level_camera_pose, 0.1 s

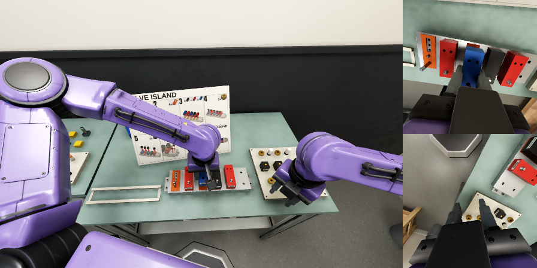R 235 456 164, 0 100 0, -66 0 75, 39. L 5 515 256, 0 100 4, 100 0 5, 32. Base. Head 14 49. Camera 606, 0 75 66, 100 0 0
R559614291500600500434500575039 L501629314500600504600500505032 B500500500 E500500

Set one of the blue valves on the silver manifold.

L501631314500600504600500505024
